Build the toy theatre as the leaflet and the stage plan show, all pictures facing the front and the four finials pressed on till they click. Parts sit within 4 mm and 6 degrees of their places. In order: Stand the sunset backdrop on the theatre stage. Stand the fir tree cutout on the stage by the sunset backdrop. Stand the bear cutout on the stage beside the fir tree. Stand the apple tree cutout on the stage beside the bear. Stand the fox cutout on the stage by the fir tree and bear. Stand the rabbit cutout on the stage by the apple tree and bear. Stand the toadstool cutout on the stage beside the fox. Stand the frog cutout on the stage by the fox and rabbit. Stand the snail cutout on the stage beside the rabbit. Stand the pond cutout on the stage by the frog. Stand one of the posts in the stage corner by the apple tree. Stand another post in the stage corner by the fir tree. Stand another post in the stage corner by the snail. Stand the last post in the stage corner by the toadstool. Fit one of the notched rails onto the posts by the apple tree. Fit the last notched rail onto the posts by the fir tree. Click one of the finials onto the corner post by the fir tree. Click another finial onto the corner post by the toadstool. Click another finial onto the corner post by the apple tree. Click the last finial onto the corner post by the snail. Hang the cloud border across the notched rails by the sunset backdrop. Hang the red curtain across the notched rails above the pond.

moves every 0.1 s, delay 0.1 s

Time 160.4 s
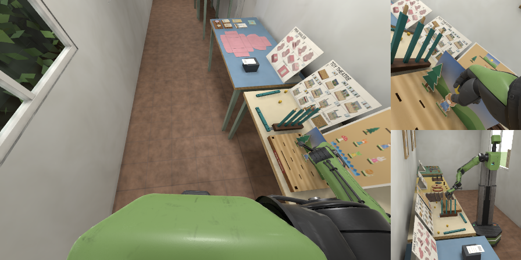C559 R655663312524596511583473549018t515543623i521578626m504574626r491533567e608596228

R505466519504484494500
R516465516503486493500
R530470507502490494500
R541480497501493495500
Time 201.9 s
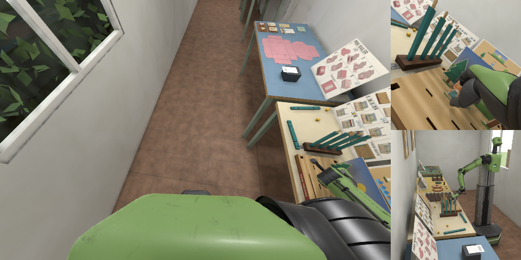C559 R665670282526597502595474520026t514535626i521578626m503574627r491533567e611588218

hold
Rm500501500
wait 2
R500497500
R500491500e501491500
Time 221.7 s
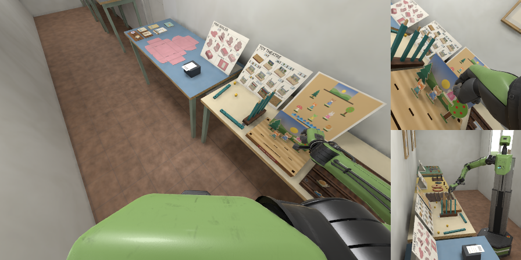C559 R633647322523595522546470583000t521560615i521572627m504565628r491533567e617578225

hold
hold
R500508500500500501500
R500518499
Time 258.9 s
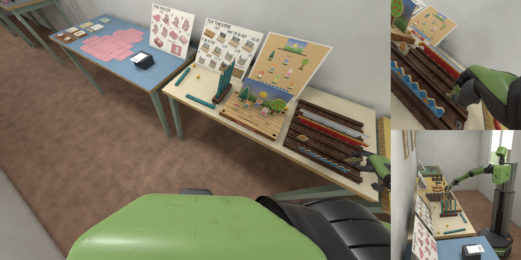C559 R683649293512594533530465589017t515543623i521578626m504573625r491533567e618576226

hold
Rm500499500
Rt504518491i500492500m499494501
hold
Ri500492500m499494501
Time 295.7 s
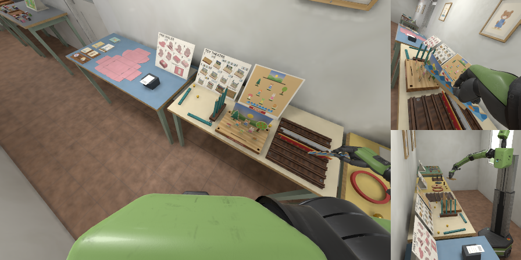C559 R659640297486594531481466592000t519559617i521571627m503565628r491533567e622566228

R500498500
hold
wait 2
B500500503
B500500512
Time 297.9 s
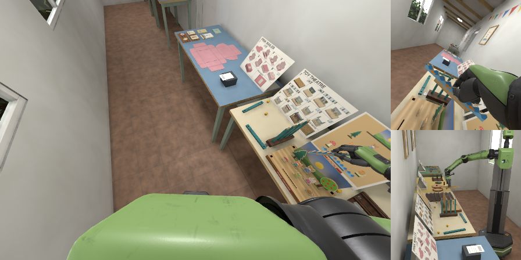C559 R658639297485594530480467592000t519559617i521571627m503565628r491533567e622565227

R501500498 B507500500
B514500499
B523500499
B532500500
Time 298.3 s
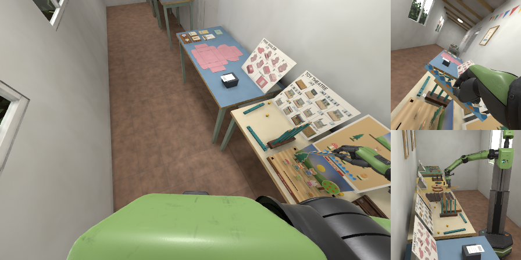C559 R659639297486594531480467592000t519559617i521571627m503565628r491533567e622565229

B540500500
B546500500
B552500500
B558500500
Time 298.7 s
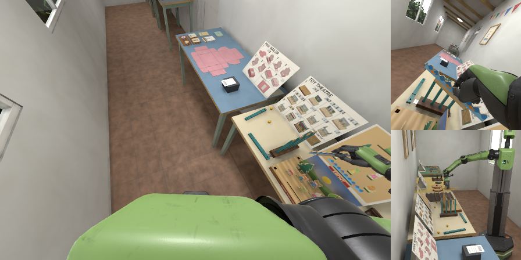C559 R659639297486594531480467592000t519559617i521571627m503565628r491533567e622565226

B564500500
B568500500
B571500501
B573500501
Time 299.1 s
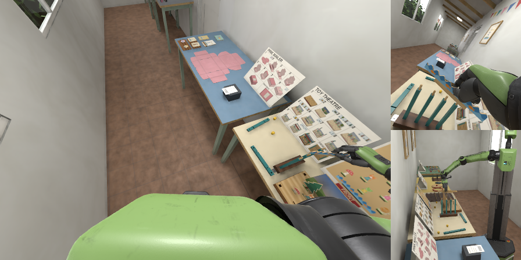C559 R659639297486594531480467592000t519559617i521571627m503565628r491533567e622565225

B575500500
B575500500
B574500500
B572500500
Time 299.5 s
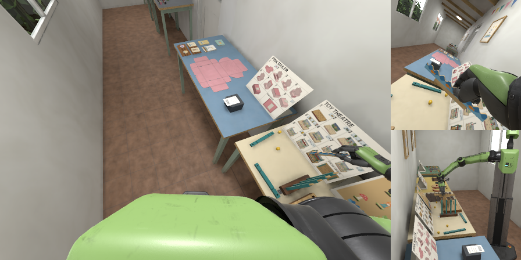C559 R659639297486594531480467592000t519559617i521571627m503565628r491533567e622565224

B569500500
B565500500
B561500500
B556500500
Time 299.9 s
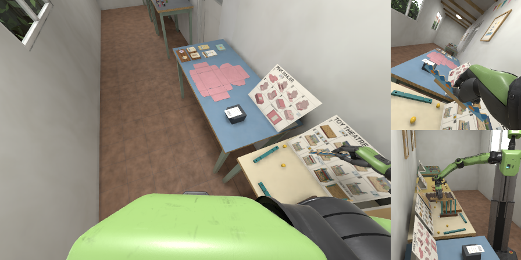C559 R659640297486594531480467592000t519559617i521571627m503565628r491533567e622565225

B550500500
B543500500
B535500500
B527500500
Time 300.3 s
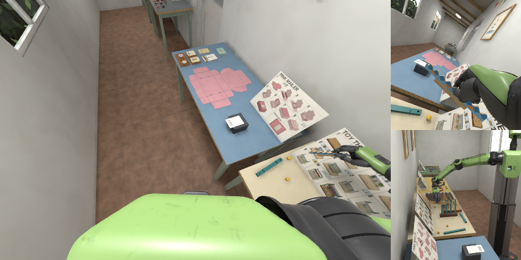C559 R659640296486594530480467592000t519559617i521571627m503565628r491533567e622565226

B519500500
B511500500
B504500498
B500500492
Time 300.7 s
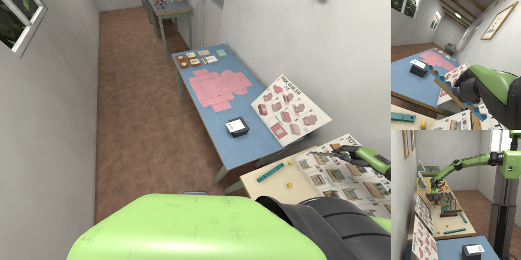C559 R659640296486594530480467592000t519559617i521571627m503565628r491533567e622565228

B499500482
B500500470
R501500499 B500500460
R501500499 B500500451
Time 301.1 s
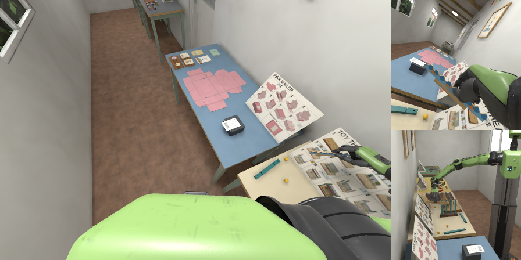C559 R659639297486594531480467592000t519559617i521571627m503565628r491533567e622565230

B500500443
R500499498 B500500436
B500500429
R500500499 B500500424
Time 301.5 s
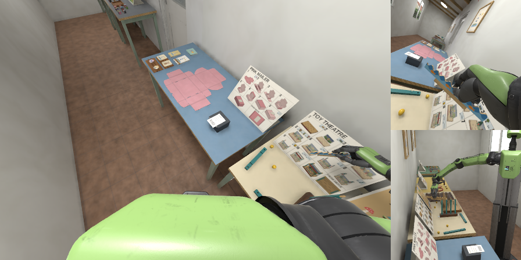C559 R659639296485594531480467592000t519559617i521571627m503565628r491533567e621565231

B500500419
B500500417
B500500416
B500500416
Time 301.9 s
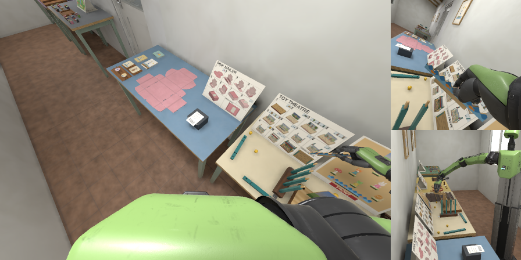C559 R659640296486594531480467592000t519559617i521571627m503565628r491533567e621565232

B500500417
B500500420
B500500424
B500500430
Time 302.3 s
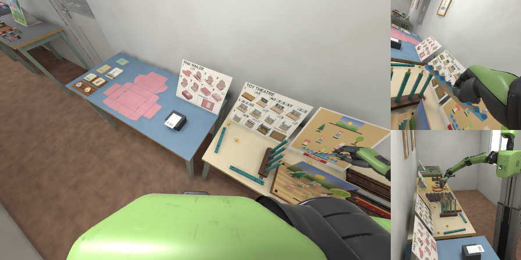C559 R659640296485594531480467592000t519559617i521571627m503565628r491533567e621565232

B500500437
B500500444
B500500452
R499500501 B500500461
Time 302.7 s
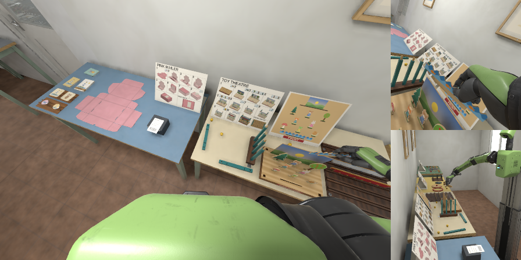C559 R659639296485594531480467592000t519559617i521571627m503565628r491533567e621565231

B500500472
R499499502 B500500483
R498499503 B500500493
hold
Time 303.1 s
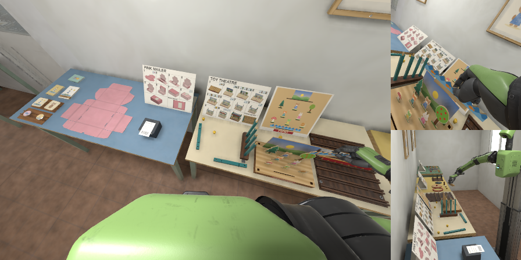C559 R659639297485594531480467592000t519559617i521571627m503565628r491533567e622565229

R499500501
hold
hold
R495511497502501500500
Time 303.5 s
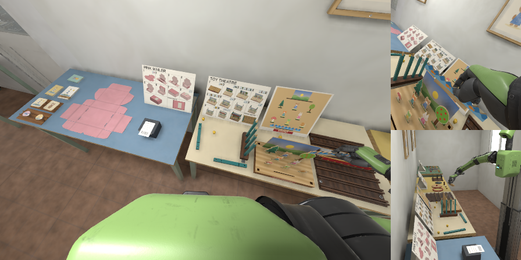C559 R659639297485594531480467592000t519559617i521571627m503565628r491533567e622565228

R489524494503502499500
R483537491505504499500
R479544490505506498500
R476548489505507498500
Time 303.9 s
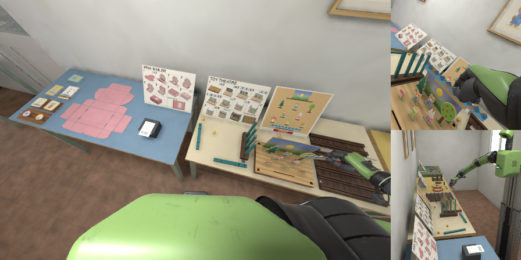C559 R654651294488592536484462591000t519559617i521571627m503565628r491533567e620571224

R475548489504507498500
R474547490503507497500
R474545490501507497500
R478538492500506497500
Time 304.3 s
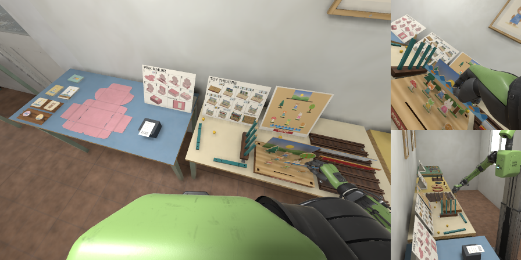C559 R644670290495591542491458590000t519559617i521571627m503565628r491533567e612586217

R481531493499505498500
R486522495499504498500
R491515497
R495508498
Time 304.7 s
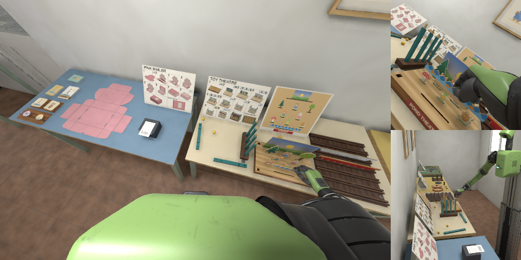C559 R637682288500591541496459591000t519559617i521571627m503565628r491533567e605596213

R497505499499501500500
R497503499
hold
hold
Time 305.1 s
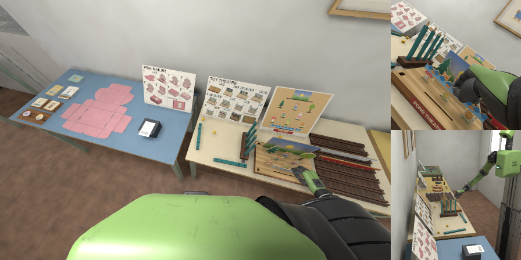C559 R635684287501591540497460591000t519559617i521571627m503565628r491533567e603598212

R500500500
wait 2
R500502500
R500509500e500510500
R500518500e499518500
R500524501e499524501
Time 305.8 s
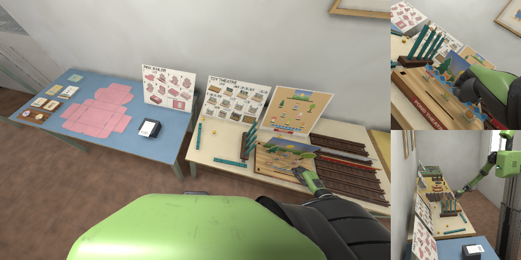C559 R635684287501591540497460591000t519559617i521571627m503565628r491533567e603598212

R500524501e499525501
R500520501e500521500
R500512500e500513500
hold
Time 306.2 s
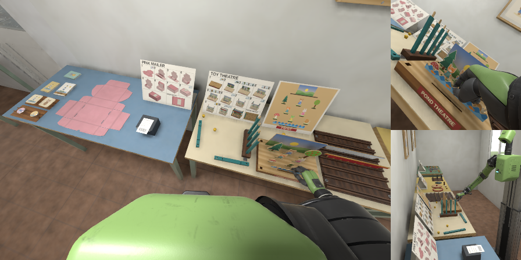C559 R635684287501591540497460591000t519559617i521571627m503565628r491533567e603598212

hold
hold
hold
hold
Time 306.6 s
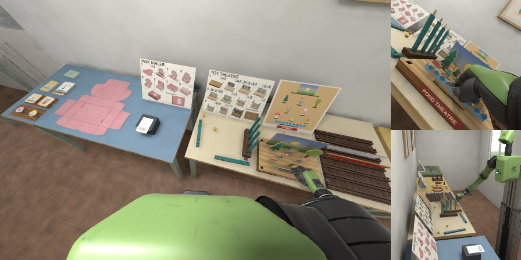C559 R635684287501591540497460591000t519559617i521571627m503565628r491533567e603598212

R499501500
hold
R498500500
hold
hold
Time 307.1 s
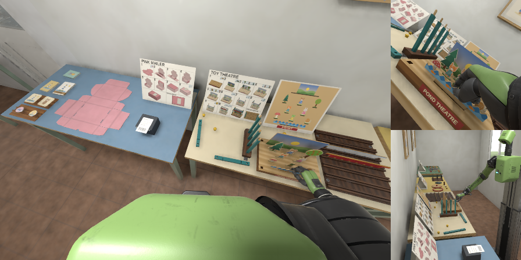C559 R635685287501592540497460591000t519559617i521571627m503565628r491533567e603598212

hold
R500501500
R500502500
R500503500e500504500
hold
R500501500
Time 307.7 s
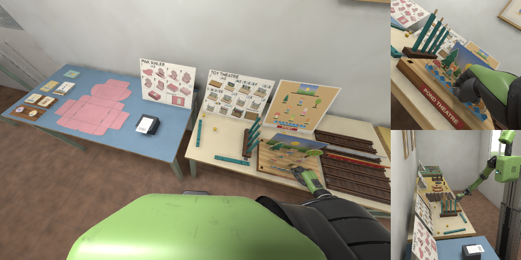C559 R635685287501591540497460591000t519559617i521571627m503565628r491533567e603598212

hold
hold
R500501500
R500504500e500504500
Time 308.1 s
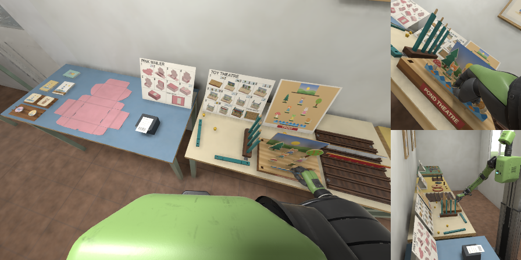C559 R635685287501592540497460591000t519559617i521571627m503565628r491533567e603598212

R500507500e500508500
R500508500e500508500
hold
hold
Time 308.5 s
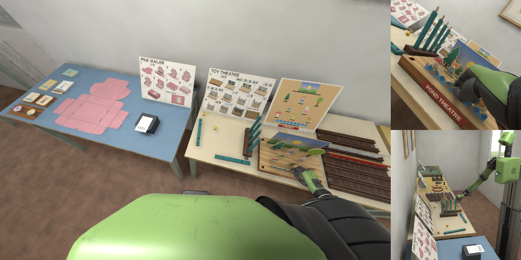C559 R635685287501591540497460591000t519559617i521571627m503565628r491533567e603598212

hold
Rt499501499i500503500m500503500
Rt496484504i500511500m500508500
Ri500511500
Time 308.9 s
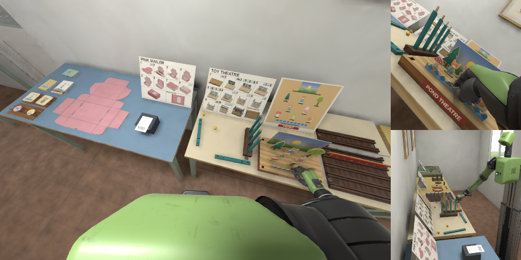C559 R635685287501591540497460591000t519559617i521573627m503567628r491533567e603598212

Rt496483504i500512499m500508499
Rt500497501i500503499m500507499
Rt501503501i500498500m500504499
Rt503508500i500496500m500501500
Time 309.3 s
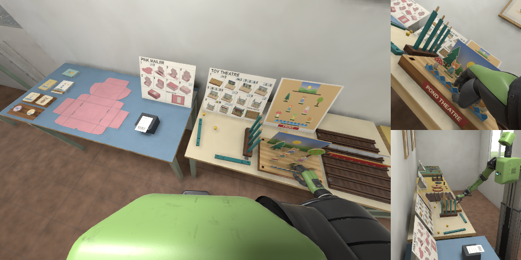C559 R635684287501591540497460591020t516546620i521584626m503577627r491533567e603598212

R500500500t504508500i500497500
Rt503507499m500499500
Rt500501499i500500499m501500498
Rt498498499m501501498
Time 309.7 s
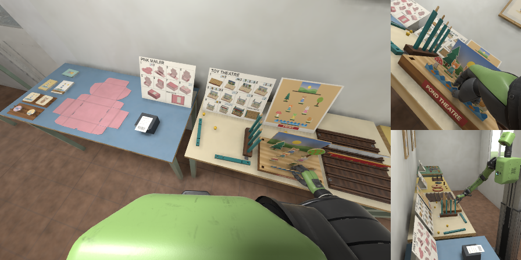C559 R635685287501592540497460592009t519555620i521580626m503576627r491533567e603598212

Rt498496500
Ri500501500
R500495500e500495500
R500487500e500487500
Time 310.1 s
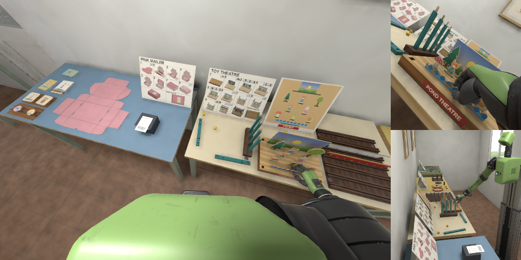C559 R635685287501592540497460591013t518551620i521581626m504577626r491533567e603598212

R499478500e501479500
R499473500e502474499
R499471499e503473499
R499473499e502474500
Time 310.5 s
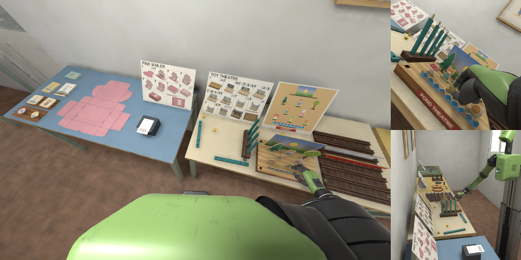C559 R635684287501592540497460592014t518551620i521581626m504577626r491533567e603599212

R499476499e500477500
R499481500e497481500
R499489500e497489501
hold
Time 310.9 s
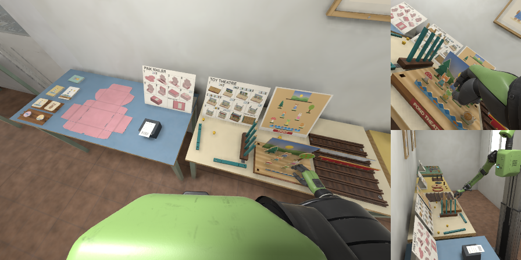C559 R635684287501592540497460592014t518551620i521581626m504578626r491533567e603598212

R500500500
hold
hold
Rt499496502i500504500m500504500
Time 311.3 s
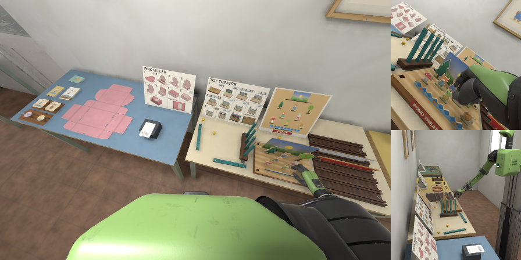C559 R635685287501592540497460592014t518551620i521581626m504578626r491533567e603598212

Rt498492503i500511500m500513501
Rm500513501
Ri500508499m500513500
Ri500503500m500511499
